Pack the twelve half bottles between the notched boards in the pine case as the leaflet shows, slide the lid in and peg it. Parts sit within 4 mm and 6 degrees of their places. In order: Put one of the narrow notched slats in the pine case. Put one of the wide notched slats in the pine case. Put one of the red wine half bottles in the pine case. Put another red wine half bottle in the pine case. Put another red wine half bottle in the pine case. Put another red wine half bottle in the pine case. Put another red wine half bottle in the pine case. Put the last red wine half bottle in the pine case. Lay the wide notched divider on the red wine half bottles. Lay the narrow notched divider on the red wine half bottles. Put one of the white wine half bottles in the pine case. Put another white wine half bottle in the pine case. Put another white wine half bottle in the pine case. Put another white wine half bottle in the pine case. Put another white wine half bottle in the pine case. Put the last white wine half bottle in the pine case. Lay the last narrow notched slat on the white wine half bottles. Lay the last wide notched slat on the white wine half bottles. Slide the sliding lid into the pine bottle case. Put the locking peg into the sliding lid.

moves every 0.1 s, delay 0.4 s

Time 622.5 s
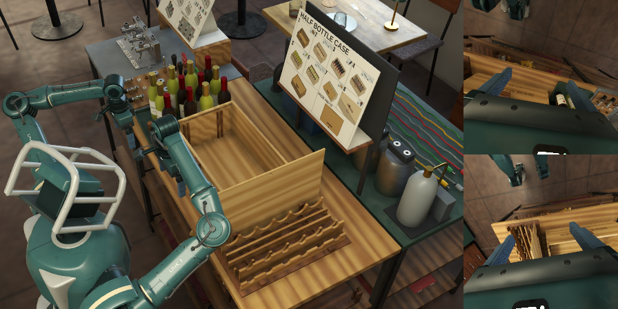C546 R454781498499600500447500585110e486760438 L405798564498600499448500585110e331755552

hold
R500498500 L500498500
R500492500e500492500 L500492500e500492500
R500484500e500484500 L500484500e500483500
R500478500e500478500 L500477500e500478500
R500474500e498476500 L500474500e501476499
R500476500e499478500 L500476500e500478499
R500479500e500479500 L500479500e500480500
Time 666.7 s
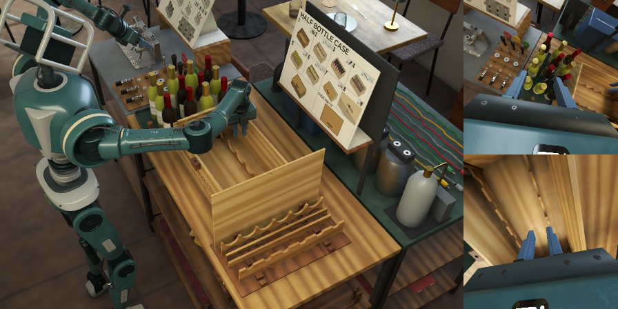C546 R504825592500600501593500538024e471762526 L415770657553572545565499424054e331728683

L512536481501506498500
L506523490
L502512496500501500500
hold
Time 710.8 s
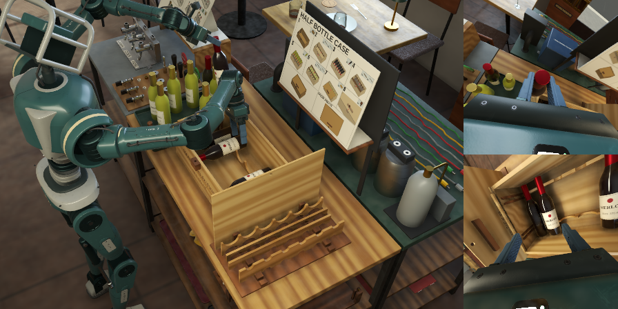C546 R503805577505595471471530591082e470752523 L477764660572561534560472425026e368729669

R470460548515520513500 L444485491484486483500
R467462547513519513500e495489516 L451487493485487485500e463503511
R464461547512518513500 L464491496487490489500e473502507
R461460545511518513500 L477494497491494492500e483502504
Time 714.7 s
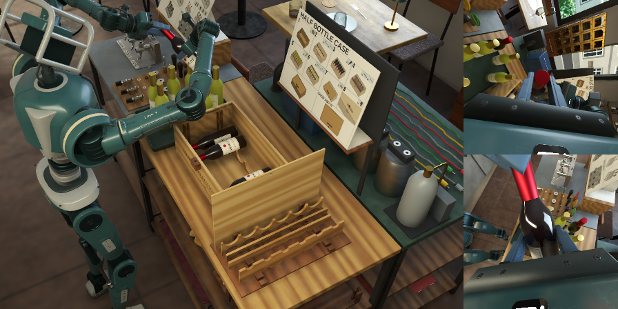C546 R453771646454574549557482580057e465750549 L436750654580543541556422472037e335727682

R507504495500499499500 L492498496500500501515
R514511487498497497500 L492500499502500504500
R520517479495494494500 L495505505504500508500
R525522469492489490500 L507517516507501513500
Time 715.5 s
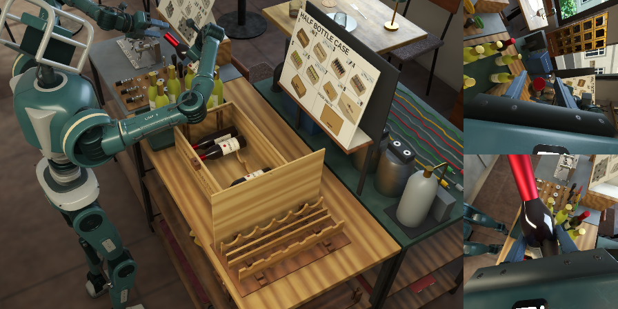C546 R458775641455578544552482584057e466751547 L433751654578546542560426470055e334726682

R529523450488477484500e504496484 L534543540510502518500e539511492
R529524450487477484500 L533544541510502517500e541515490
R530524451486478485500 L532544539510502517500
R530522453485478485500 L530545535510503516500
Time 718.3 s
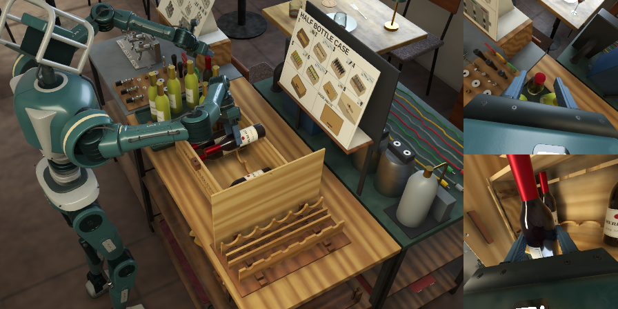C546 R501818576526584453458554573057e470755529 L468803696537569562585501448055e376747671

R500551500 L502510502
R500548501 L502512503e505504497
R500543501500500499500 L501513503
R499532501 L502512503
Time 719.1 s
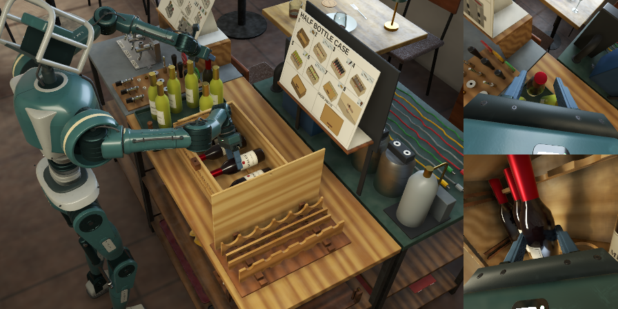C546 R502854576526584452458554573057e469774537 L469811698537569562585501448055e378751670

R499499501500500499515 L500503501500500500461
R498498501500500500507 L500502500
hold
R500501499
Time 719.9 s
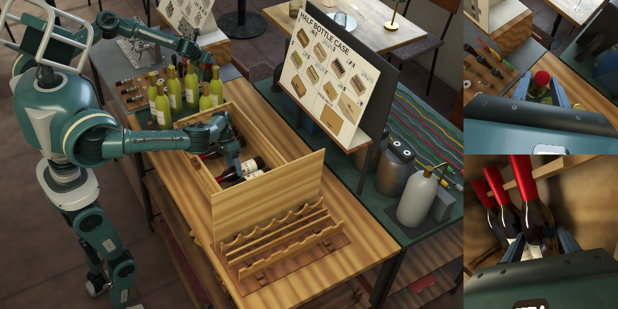C546 R502859576526584452459554573064e469776538 L470815699537569562585501448034e379754669

R497490504 L500489500
R496479507 L501475500
R495467508 L501461499
R496454507 L499448498
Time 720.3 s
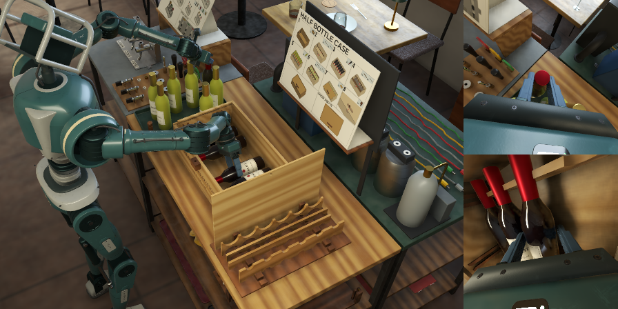C546 R502859576526584452459554573064e469777538 L470815699537569562585501448026e379754669

R498443504 L497442499e493472499
R498436503501500500500 L497438501502499498500e492471497
R497435503502501501518 L496438501503499497500e490472497
R493441507506505503500 L490440497504498493500e483471501
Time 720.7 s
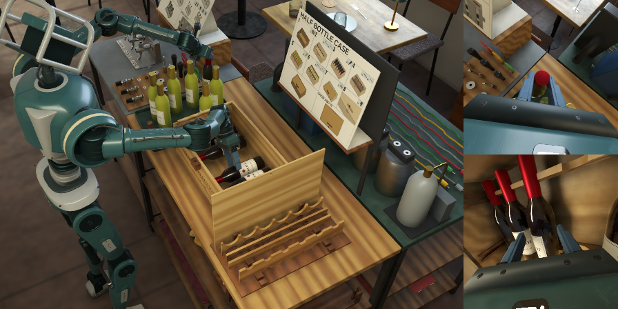C546 R500848580526584453458554573064e470769538 L470804699537570561585501448026e377747669

R489448514511510506500 L484443494504497490500e475470504
R482456524516515509500e497482500 L478448490504497487500e468472508
R475461533519519512500 L473452485503497484500e463475510
R471461539520522514500 L470459479499498483500e460480510
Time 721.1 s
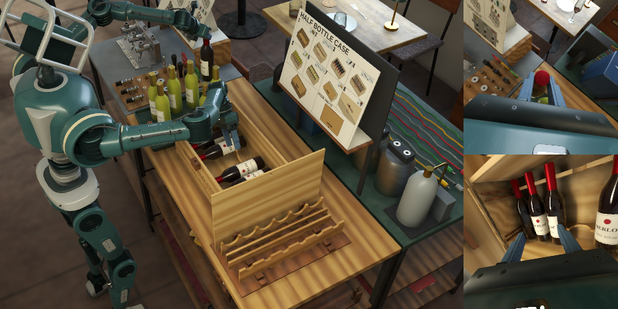C546 R499824581526585454458552574069e470758534 L469782699537569562586501448026e375738668

R469460541519523515500 L470466474496499483500e461486510
R467459543517524516500 L471476467493499482500e464492510
R466458545516525516500 L473484460490500481500e467496510
R468456547516525516500 L474493455486502481500e470502510
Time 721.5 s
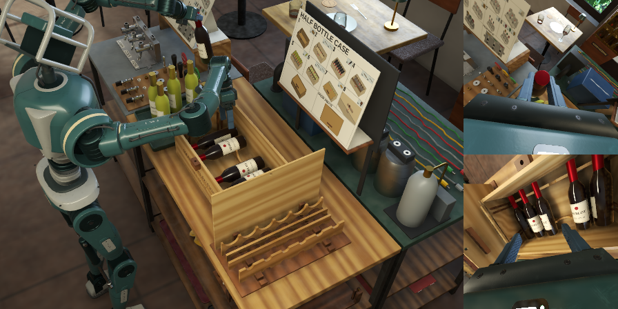C546 R492804591506596472471529591082e469750533 L460760695546557568587487452026e361726672

R470454548515525517500 L475498453484502480500e473506511
R471454547515524517500 L478502452483502481500e479508509
R472456547515522517500 L482503453483503482500e485508507
R477462540513518515500 L488503464486503486500e491507505
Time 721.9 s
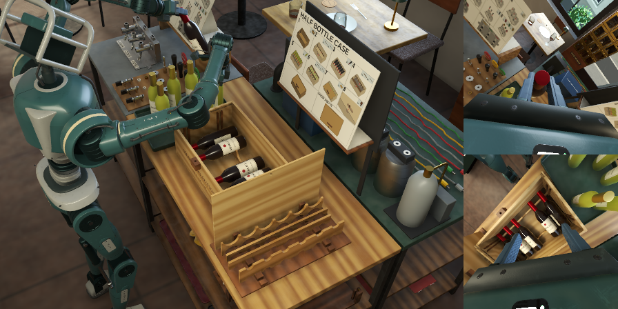C546 R478786609478597501504500600082e468747538 L447749681560551562580460455026e345722676

R483468533510514512500 L494502476489502490500
R490480520507509507500 L498501489494500494500
R495492509504504503500
R499498502 L501499499
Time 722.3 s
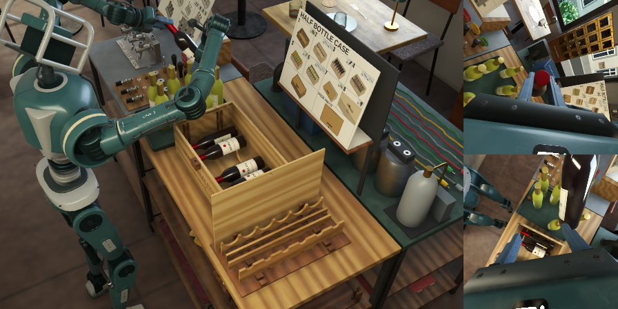C546 R465767630460585533541484590082e465744545 L437750660576546547563431466026e335725680

hold
hold
hold
hold
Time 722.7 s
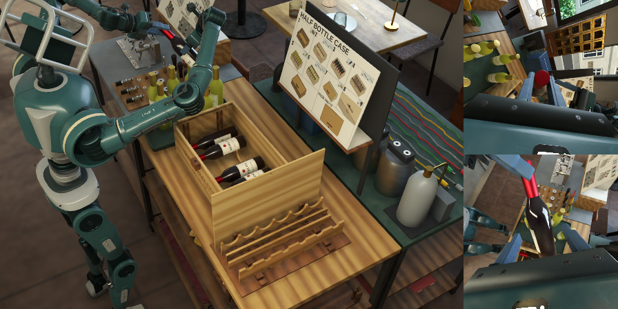C546 R460757640456576548555481581082e464743547 L435751654579544542557423472026e335726681

R500500499
R500501498
R500502498
hold
hold
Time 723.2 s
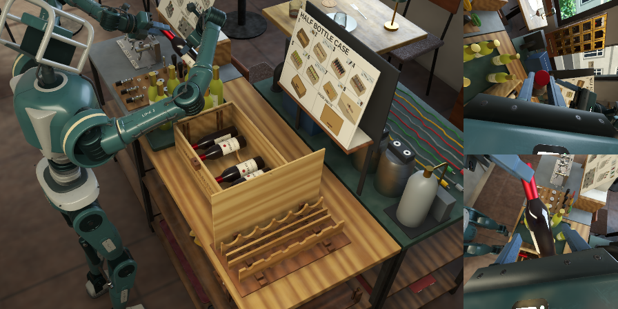C546 R460757640456576548555480581082e464743547 L436751654579544542558423472026e335726681

R497503501
R495507503
R492514508500500501500
R488519512
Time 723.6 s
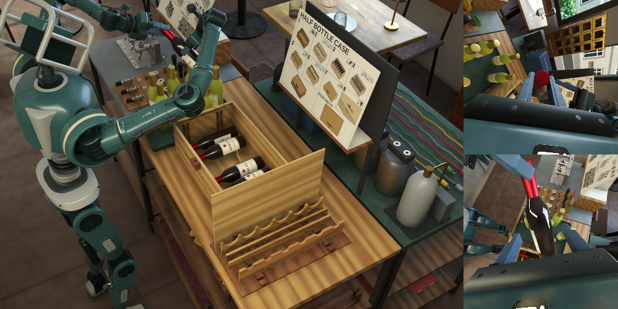C546 R460758639456576548555480581082e464743547 L436751654579544542558423472026e335726681

R487521512500500501500
R489517510501500501500
R492511506501500501500 L499497499
R495506502500500501465
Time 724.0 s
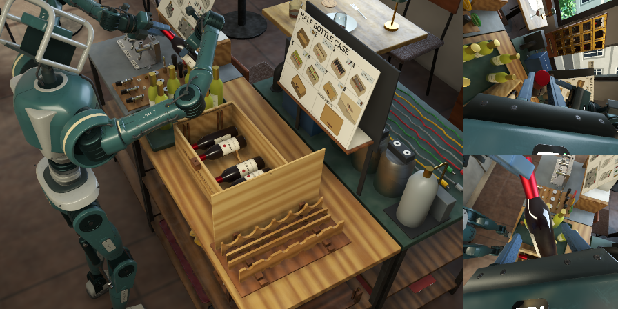C546 R457763642455576548555481581082e465745547 L436751654579544542558423472026e335726681

R498503500
hold
hold
hold
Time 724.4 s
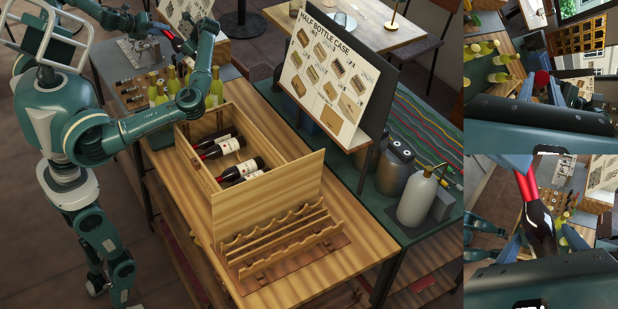C546 R453769646454575549556481581081e465749549 L436751654579544542558423472026e335726681

hold
L500499500499500497515
L500499500499500497514
hold
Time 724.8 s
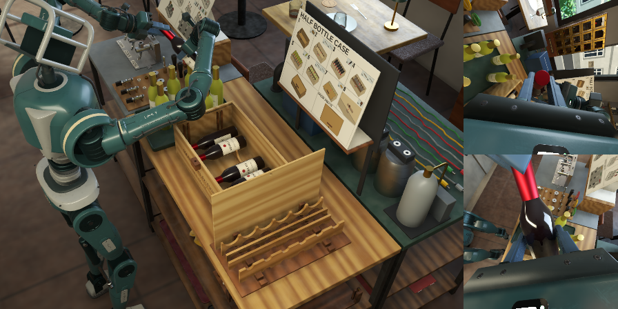C546 R453770646454575548556482581057e465749549 L435751654579544542558423472026e335726681

hold
L499501499
R503500498 L496499498
R507504496 L492497497500500501500
R515512488500497497500 L483496500499499503500
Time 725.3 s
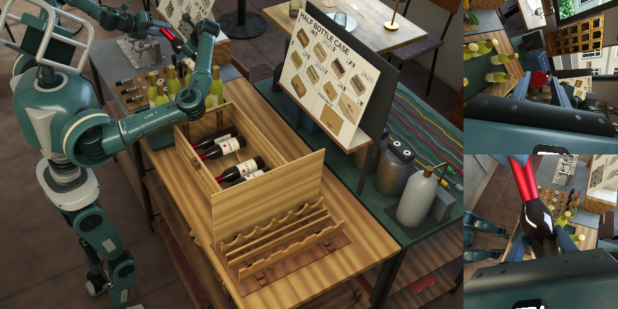C546 R453770646454575548556482581057e465750549 L436750654580543541556422472040e334726681

R522518479499493493500 L475499507498497505500
R526525469497487489500 L469507523496494509500
R528528462496481485500 L466517538493492513500
R529531457496478483500e506502480 L466523549492490515500e468518507
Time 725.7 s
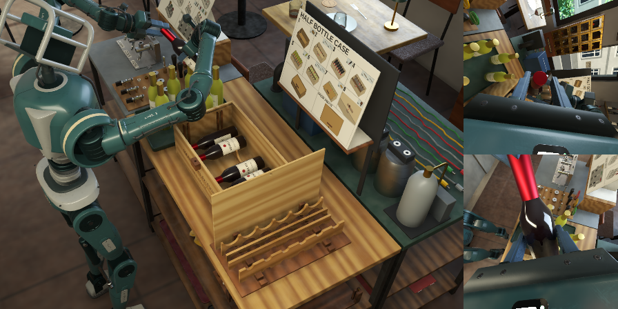C546 R454771645454575548556482581057e465750549 L434750654580543541556422472040e333726681

R529531454495477482500 L467527553492490515500e471518505
R529529452495477482500 L467527553493490515500
R529527452495477483500 L467529553493491515500
R529528453494476483500 L468528551492492513500
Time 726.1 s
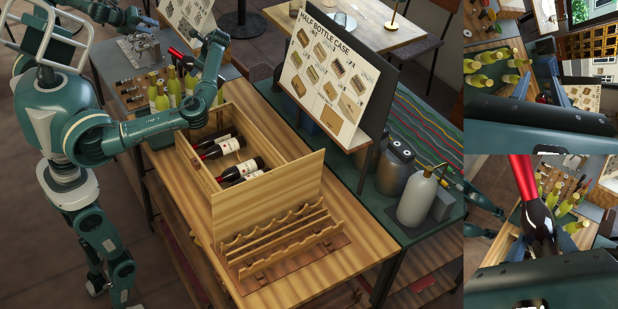C546 R465782633458583537536477591057e468754543 L422753663570556544568428482040e322730684

R529528455494476483500 L469526547493492511500
R526529459494477484500 L476519536495494508500
R523529464494479485500 L484512525497496505500
R516528474496484488500 L492506513
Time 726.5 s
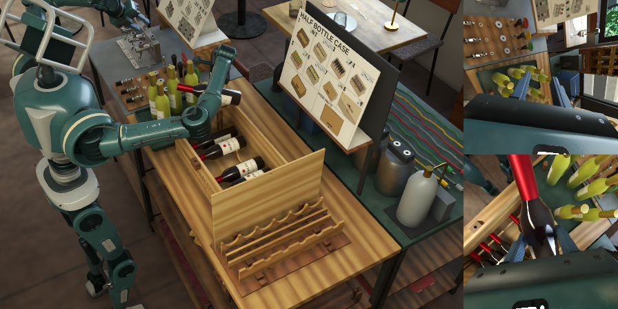C546 R478796613472594519496480598057e470755532 L408765686549574545583445500040e311739686

R510525484497490492500
R505516493498495496500 L499500500500500500500
R501509498 L500500500e500497499
R500502500 Le500497499
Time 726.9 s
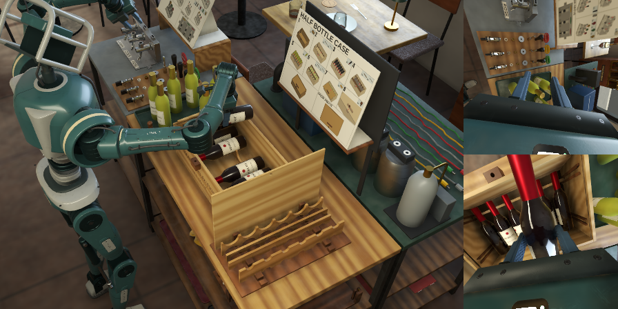C546 R491811594494600502456496590057e471759519 L397774703535584542589457513040e305746686

Re500497500
hold
hold
hold
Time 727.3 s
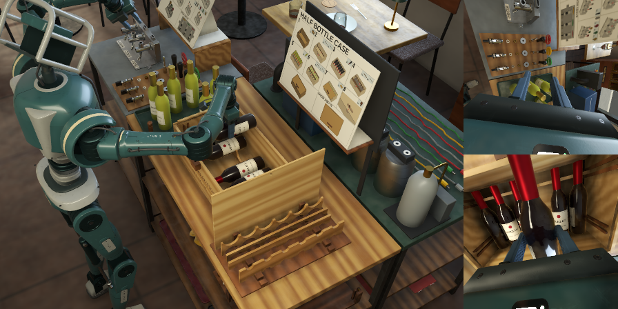C546 R493818591499600499450500587057e471761518 L397774704535584542589457513040e304745686

hold
R500496501
R499495501
hold
R500497500
hold
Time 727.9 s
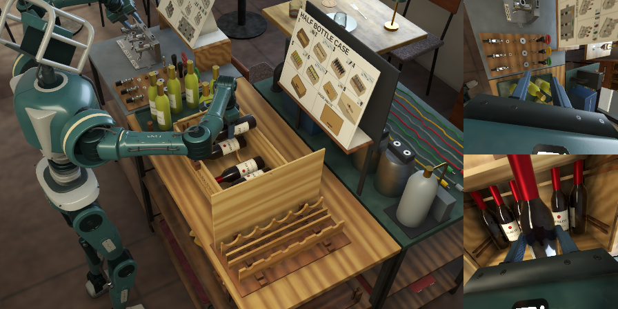C546 R493818591499600499450500587057e471761518 L397774704535584542589457513040e305745686

hold
R499505501
R499515501
R500529500
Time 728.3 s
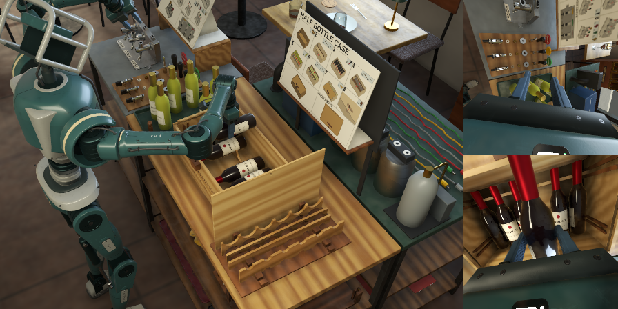C546 R493818591499600499450500587057e471760518 L397774704535584542589457513040e305745686

R501540500
R499548500
R498550501
R499547502
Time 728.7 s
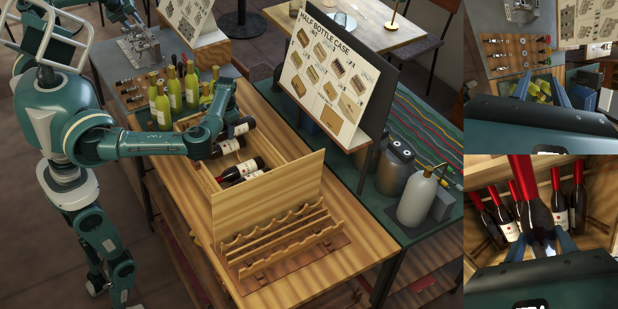C546 R492821591499600499450500587057e471762519 L397774704535584542589457513040e305745686

R501541502
R501532501
R500522500
R500512500
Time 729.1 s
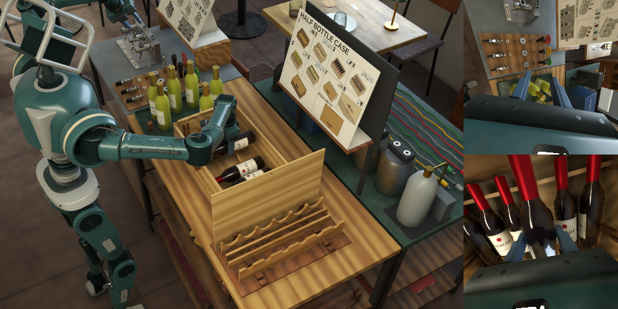C546 R492845592499600499450500587057e471774522 L397774704535584542589457513040e305745686

R499508501
R499503501
hold
hold
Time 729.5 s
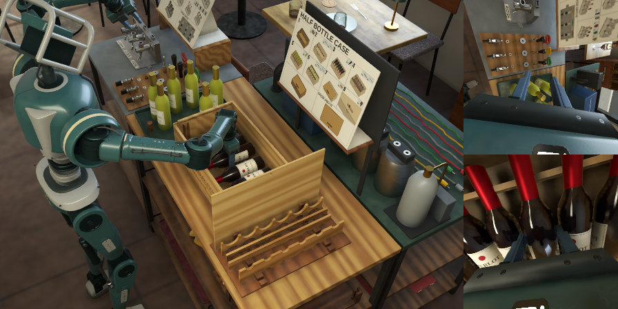C546 R493857592499600499450500587057e470778523 L397774704535584542589457513040e305745686

R499498501501500500514
R499498501501500500504e501496500
hold
R499495501
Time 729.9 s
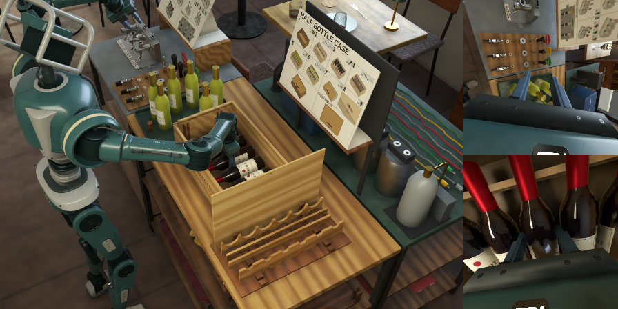C546 R493860592499600500450500587057e470780524 L397774704535584542589457513040e305745686

R498489501
R498476502500500500500
R498463502
R499451501
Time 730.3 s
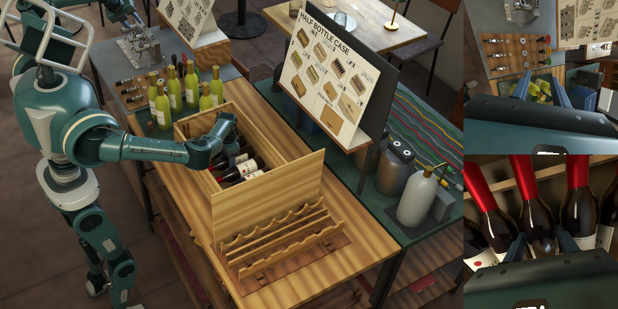C546 R493859592499600500450499587060e470779524 L397774704535584542589457513040e305745686

R500445498
R501438499
R501434500
R499432500
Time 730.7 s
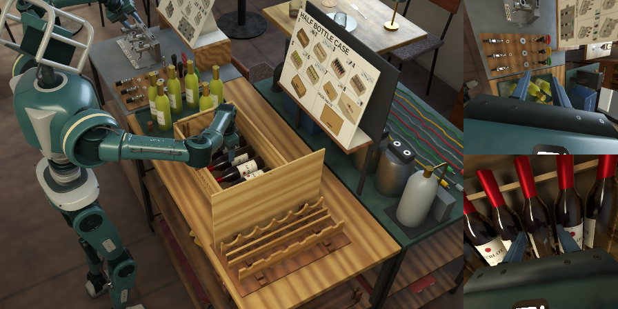C546 R493844592499600500450499587061e471772521 L397774704535584542589457513040e304745686

R499431499e498469499
R499436499
R499443500
R500457500
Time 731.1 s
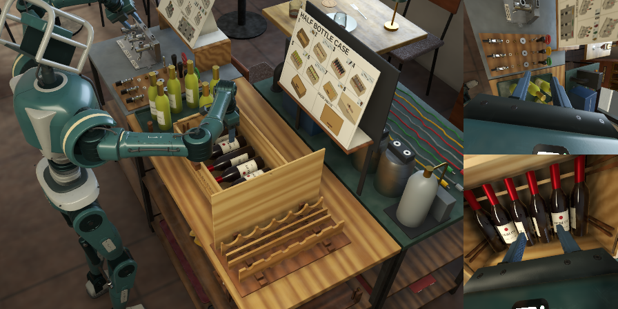C546 R493816592499600501450499587061e471760519 L397774704535584542589457513040e305745686

R500472500
R500486500
hold
hold
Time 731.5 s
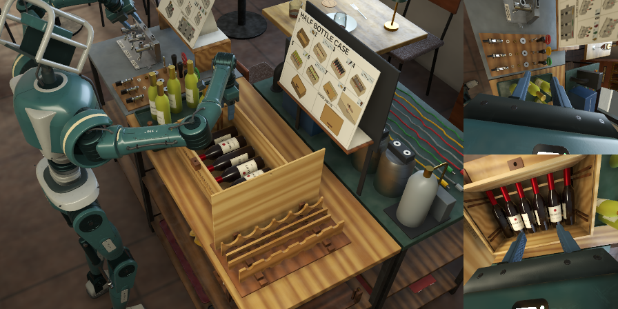C546 R492793592499600500450499587061e470751519 L397774704535584542589457513040e305745686

hold
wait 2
R500502501
R501503501
hold
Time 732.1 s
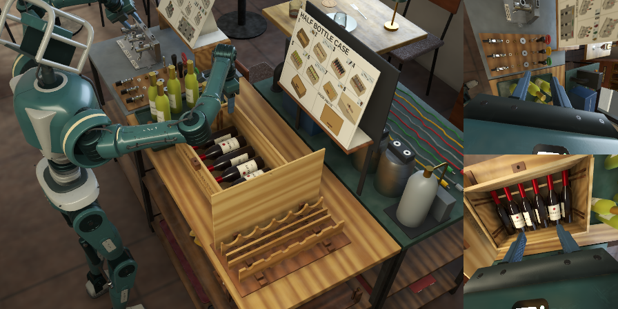C546 R492788592499600500450499587061e470748521 L397774704535584542589457513040e305745686

hold
hold
B500499498
B500499491
B500498480
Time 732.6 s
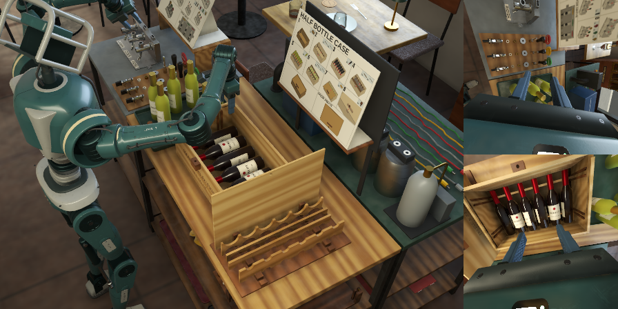C546 R493788592499600500450499587061e470749521 L397774704535584542589457513040e305745686

B501496468
R500500499 B501495457
B501494448
B501494439
B502493433
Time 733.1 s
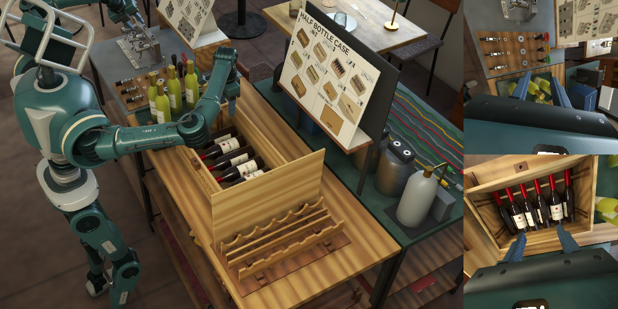C546 R494788588499600500453500588061e469749517 L401774702536584541589457510040e308745687

B502492427
B502491425
B501491422
B501492423
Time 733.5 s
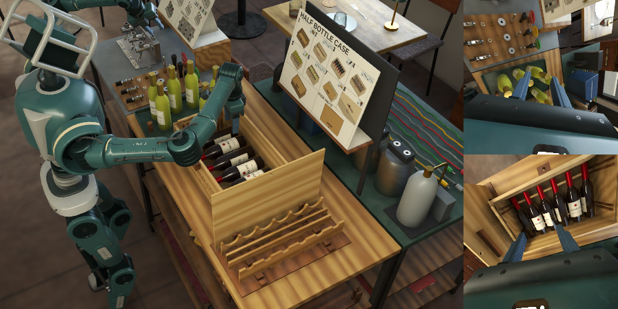C546 R498788563499600500467499594061e463749497 L424774691542584535590457496040e330745690

B501492424
B502492428
B502492433
B501493439
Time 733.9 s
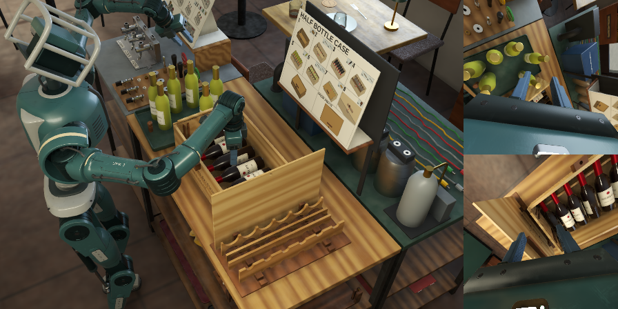C546 R497788522499600501492499600061e443749464 L458774664549584523586457473040e371745687

B501494448
B501496457
B501497467
B500498478
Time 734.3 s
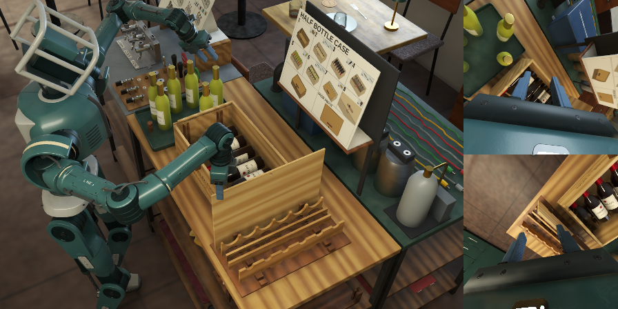C546 R489788492499600501512499599061e428749448 L479774639553584513579457457040e394745680

B500499489
hold
hold
hold
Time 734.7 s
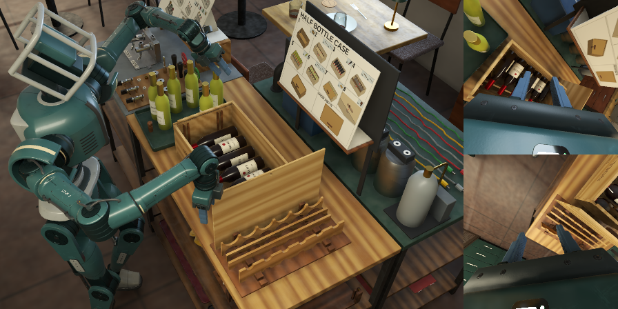C546 R480788473499600501525499597061e414749437 L489774620554584506573457447040e411745671

hold
hold
hold
hold
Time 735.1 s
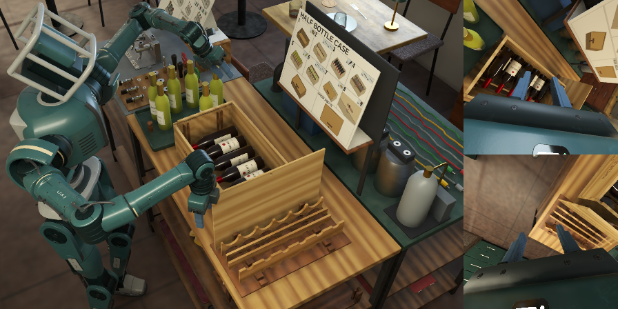C546 R478788470499600501527499596061e412749436 L491774617554584505572457445040e413745670

R500504501502504500460
R500509503504509499460
R499517504506517499460
R498523506509524499468
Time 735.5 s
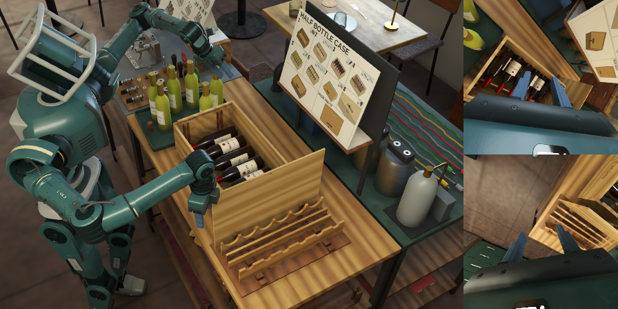C546 R478788470499600501527499596061e412749436 L491774617554584505572457445040e413745670

R498527509511528499500
R499528510512531499500
R499529509512532499500
R499530509512532499500
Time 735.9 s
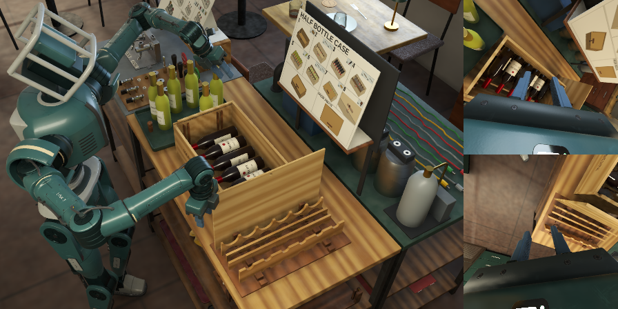C546 R478794471501600508545493589035e411751434 L491774617554584504572457445040e413745670

R500530509513531500500
R501529509513531500500e485513490
R501529508513531500500
R500528508513531500500
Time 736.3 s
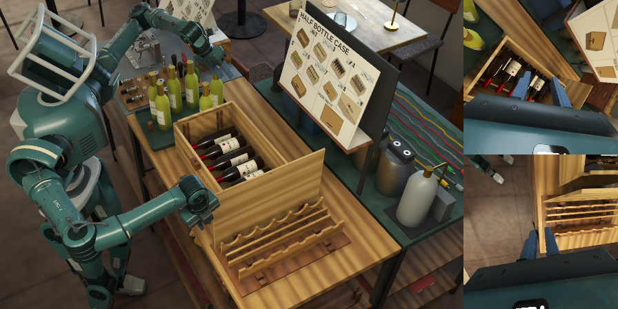C546 R477807475510597523579478557017e406759429 L491774617554584504572457445040e413745670

R500528507514531500500
R501528507514532500500
R501527506514531500500
R502526506515530500500
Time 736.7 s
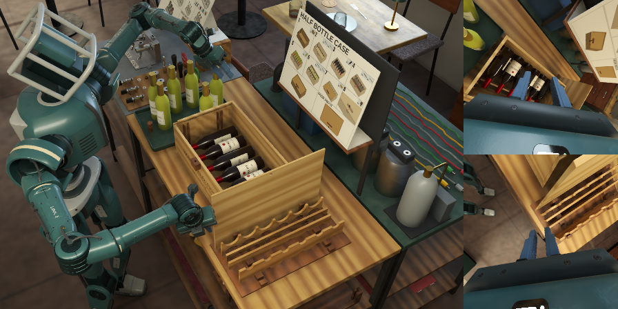C546 R477820479524591533595472509017e400765425 L491774617554584504572457445040e413745670

R502526505516531500500
R503526505517530500500
R505525505517528500500
R507525504516525501500
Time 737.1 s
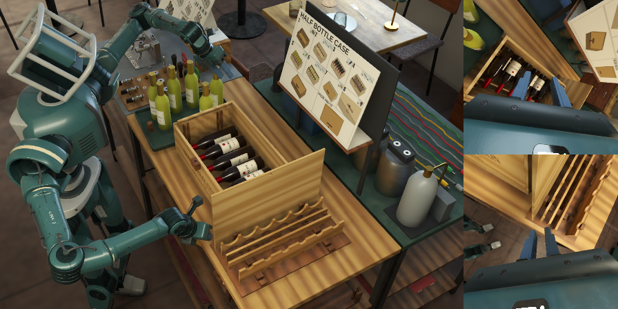C546 R476834482543583537585477454017e393773422 L491774617554584504572457445040e413745670

R510523505512519501500e505518507
R512522507508513500500e509516509
R511517507504506500500e509513509
R510512505
